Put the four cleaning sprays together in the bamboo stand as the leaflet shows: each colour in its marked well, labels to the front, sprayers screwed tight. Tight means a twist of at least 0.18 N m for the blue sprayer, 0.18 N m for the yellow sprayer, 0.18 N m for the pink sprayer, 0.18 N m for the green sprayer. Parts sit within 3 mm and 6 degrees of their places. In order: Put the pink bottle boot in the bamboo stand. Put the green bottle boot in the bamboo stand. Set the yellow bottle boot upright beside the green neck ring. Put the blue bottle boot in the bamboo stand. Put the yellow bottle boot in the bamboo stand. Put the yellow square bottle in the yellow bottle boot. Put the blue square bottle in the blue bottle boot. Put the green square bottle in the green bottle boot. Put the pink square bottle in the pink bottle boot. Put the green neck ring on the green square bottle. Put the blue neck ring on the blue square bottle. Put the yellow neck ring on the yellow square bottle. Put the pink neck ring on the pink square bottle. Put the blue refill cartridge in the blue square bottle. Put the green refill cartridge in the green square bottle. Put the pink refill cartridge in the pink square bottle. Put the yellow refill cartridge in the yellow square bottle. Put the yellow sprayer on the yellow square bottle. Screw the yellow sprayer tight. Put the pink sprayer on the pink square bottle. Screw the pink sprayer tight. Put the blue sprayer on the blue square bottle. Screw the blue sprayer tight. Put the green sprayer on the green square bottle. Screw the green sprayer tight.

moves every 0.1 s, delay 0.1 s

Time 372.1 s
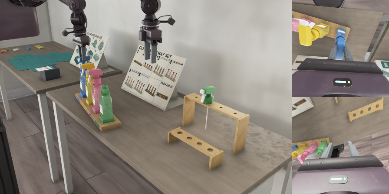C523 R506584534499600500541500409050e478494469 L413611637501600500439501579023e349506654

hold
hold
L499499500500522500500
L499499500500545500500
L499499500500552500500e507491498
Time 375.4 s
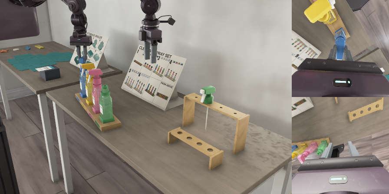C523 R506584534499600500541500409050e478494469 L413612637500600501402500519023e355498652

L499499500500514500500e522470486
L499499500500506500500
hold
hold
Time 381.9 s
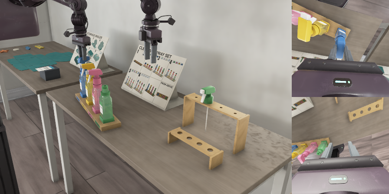C523 R506584534499600500541500409050e478494469 L413612637500600500435500576023e346516654

L499500499500552500500
L499500500500552500500
L498500500500553500500
L498500500501553500500e506491499
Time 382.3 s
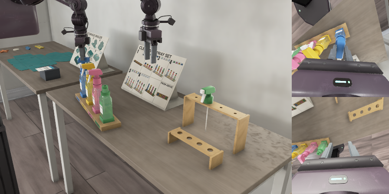C523 R506584534499600500541500409050e478493469 L413612637500600499510501600023e347513654

L498500500501552500500
L498500500501552500500
L498500500501552500500e509489498
L499500501501552500500
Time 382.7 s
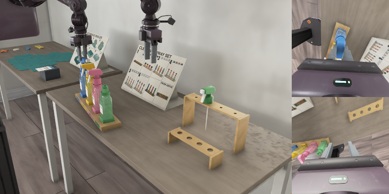C523 R506584534499600500541500409050e478494469 L413612637500600499579500561023e349509654

L499500501501552500500
L499500501501552500500
L499500500501553500500e509489497
L499500501501553500500
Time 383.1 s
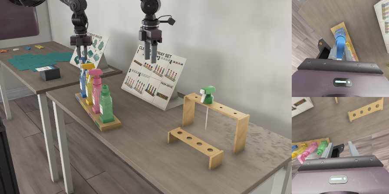C523 R506584534499600500541500409050e478494469 L413612637499600499599500485023e351505653

L498500501501552499500e503499499
L498500501501552499500
L499500501500552499500e501500500
L499500500501552500500
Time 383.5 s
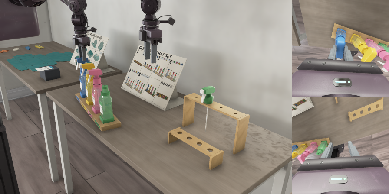C523 R506584534499600500541500409050e478494469 L413612637499600499549500413023e352502653

L499500500501553500500e502503500
L499500500500553500500
L499500500500552499500e501502500
L499500500500552499500e499503501
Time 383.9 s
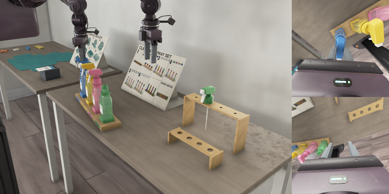C523 R506584534499600500541500409050e478494469 L413612637499600500470500404023e353502653

L499500500500552499500
L499500500500552499500e501502500
L499500499500552500500
L499500500500553500500
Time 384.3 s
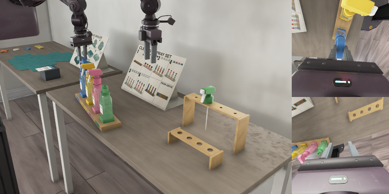C523 R506584534499600500541500409050e478494469 L413612637500600500411500455023e353502653

L499500500500551500500
L499500499500547500500
L499500499500540500500e515480492
L499500499500523500500
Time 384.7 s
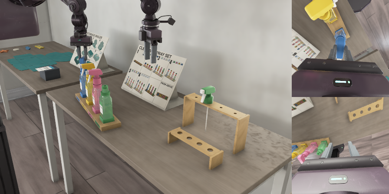C523 R506584534499600500541500409050e478494469 L413612637500600500403500524023e356496651

hold
L498500500
hold
hold
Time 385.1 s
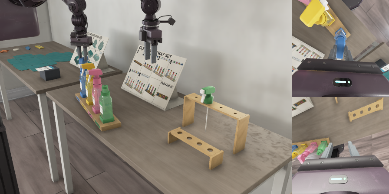C523 R506584534499600500541500409050e478494469 L413613637500600500405500530023e357495650

L498500500500500500525
hold
hold
hold
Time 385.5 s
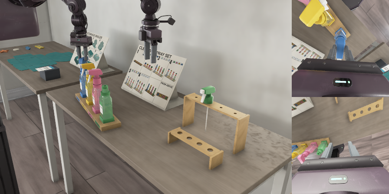C523 R506584534499600500541500409050e478494469 L413613637500600500405500530034e357495650

hold
hold
hold
L499490499500496500500
L498475499500489500500e493487499
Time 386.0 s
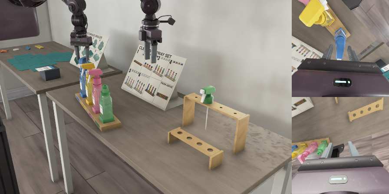C523 R506584534499600500541500409050e478494469 L413611637500600500404500528048e356494650

L498475500500475499500e491492500
L498489499500459500500e491512505
L498498499500450500500
L499500501500447500500
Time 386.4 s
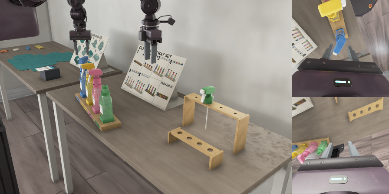C523 R506584534499600500541500409050e478494469 L413605637500600500404500472048e351496652

L499500501500447500500
L499500500500447500500
L498500499500447500500
L498500499500447500500
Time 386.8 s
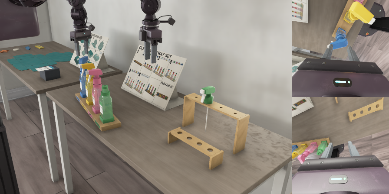C523 R506584534499600500541500409050e478494469 L413605637500600500455500411048e349501653

L498499500500447500500e500508501
L499499500500447500500
L499500500500447500500e502503500
L499500500500447500500
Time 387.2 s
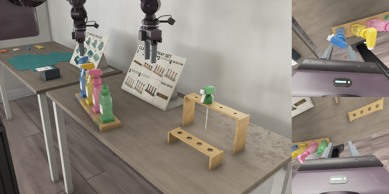C523 R506584534499600500541500409050e478494469 L413605637499600500525500403048e348504654

L499499499500447500500
L498499499500447500500e499507501
L498499500501447500500
L499500500500447500500
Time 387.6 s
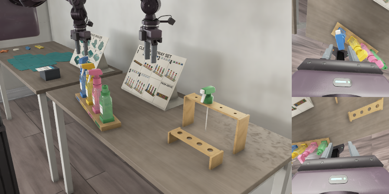C523 R506584534499600500541500409050e478494469 L413605637500600500592500461048e347507654

L499500500500446500500
L499500499500446500500e501505500
L499500499500447500500
L498499499500448500500
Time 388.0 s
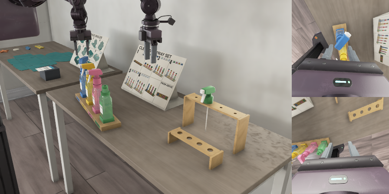C523 R506584534499600500541500409050e478494469 L413605637500600500594500533048e346509654

Re501499504 L498499499500447500500e501504500
L499500500500446500500
L499499500500447500500e503496500
L498499500500447500500
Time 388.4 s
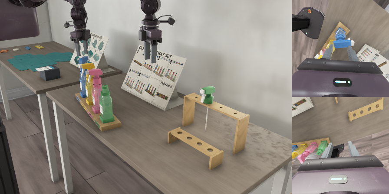C523 R506584534499600500541500409050e477494469 L413605637500600500540500592048e345512654

L499499500500447500500e502501500
L498500499500447500500
L499499499500447500500e503498500
L499500500500447500500
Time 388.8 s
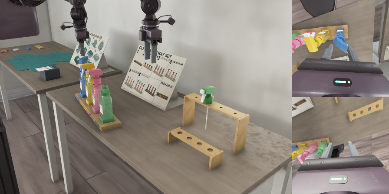C523 R506584534499600500541500409050e478494469 L413605637500600500451500587048e346511654

L499505500500456500500e504504500
L498515499500470500500e505509499
L499517500500481499500e505510499
L499515500500486499500e505508499
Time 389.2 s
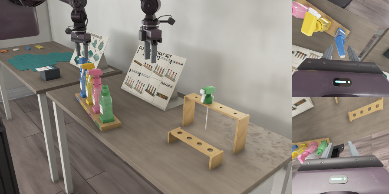C523 R506584534499600500541500409050e478493469 L413610637500600500415500552048e346514654

L498510500500491500500
hold
hold
L498499499500500499460
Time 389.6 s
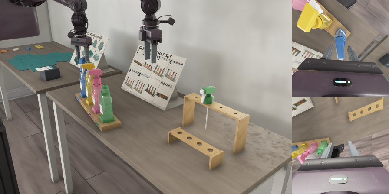C523 R506584534499600500541500409050e478494469 L413613637500600500411500545048e347515654

L499500499500500500460
L499500500500500500460
L499499500500500500460
L498499500500500500472
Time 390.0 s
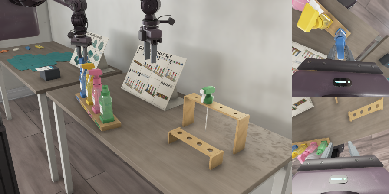C523 R506584534499600500541500409050e478494469 L413613637500600500411500545023e347515654

hold
hold
L499499499500514500500
L499499499500535500500
L499499500500547500500e505493499
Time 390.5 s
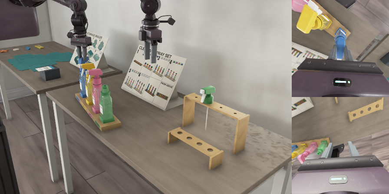C523 R506584534499600500541500409050e478494469 L413613637500600500419500559023e347515654

Re501500503 L498499500500551500500
L498500499500551500500e507492500
L498499499500551500500
L499499500500551500500
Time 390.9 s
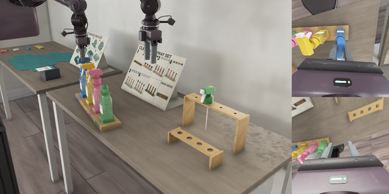C523 R506584534499600500541500409050e478494469 L413613637501600500484500599023e348511654

L499500500500551501500e510492498
L498500499501551500500
L498499499501551500500
L498499500500550500500e508490498
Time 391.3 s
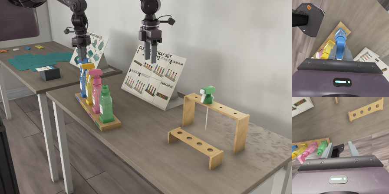C523 R506584534499600500541500409050e477494469 L413613637500600500551500586023e349508654

L498500501500551501500
L498500500501551500500
L498499500501551500500
L499499500501551500500
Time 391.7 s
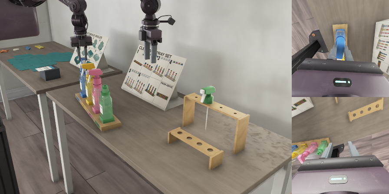C523 R506584534499600500541500409050e478494469 L413613637500600499599500515023e352504653

L499500501501551500500e507497498
L499500501501551500500e502502500
L498499500501551500500
L498499500501544500500
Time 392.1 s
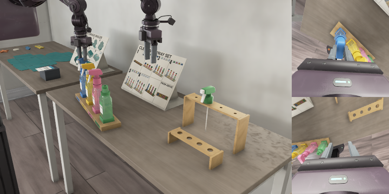C523 R506584534499600500541500409050e478494469 L413613637500600499581500441023e353503653

L499500500501533500500e500504501
L499499500501523500500
L498499501500515500500
L498499501500508500500
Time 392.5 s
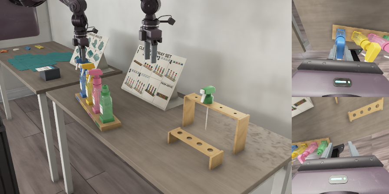C523 R506584534499600500541500409050e478494469 L413613637499600500548500412023e352504653

hold
hold
L499499500501502500527
hold
hold
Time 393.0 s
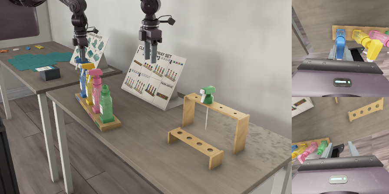C523 R506584534499600500541500409050e478494469 L413613637500600500542500409023e352503653

hold
hold
hold
L498497499
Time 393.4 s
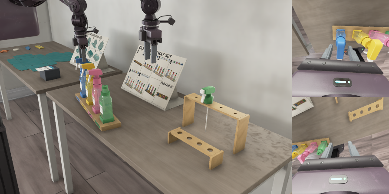C523 R506584534499600500541500409050e478494469 L413613637500600500541501409050e353503653

L498485499
L501474498
L511472491500498500500
L522477485500497500500
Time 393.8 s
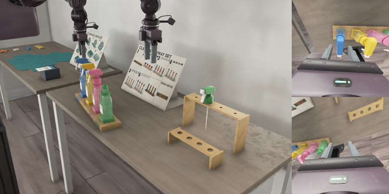C523 R506584534499600500541500409050e478494469 L414605637500600501542501409050e351500653

L532486479500496500500
L537494476500495500500
L538503474500495500500
L536508475500496499500
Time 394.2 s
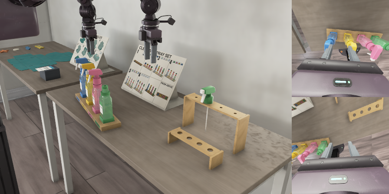C523 R506584534499600500541500409050e478494469 L429600627500600501548501412050e363499649

L529509480500497499500
L520508486500497500500
L509504492
hold
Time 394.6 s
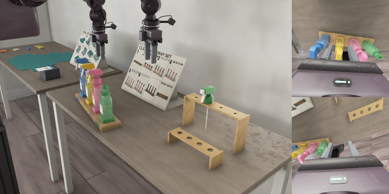C523 R506584534499600500541500409050e478494469 L442605619499600501552501415050e379503642

L498499501500500499500
hold
hold
hold
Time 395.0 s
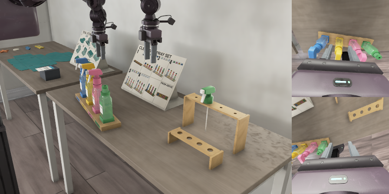C523 R506584534499600500541500409050e478494469 L442604619500600501552501415050e378503642

B501498500
B502493500
B504487500
B507480500
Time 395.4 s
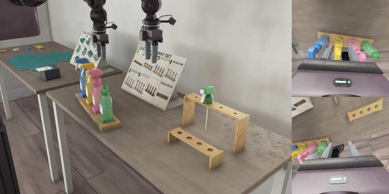C523 R507584533499600500541500409050e479494468 L443604619500600500552500415050e380503641

B509474500
B511468500
B513463500
B515458500
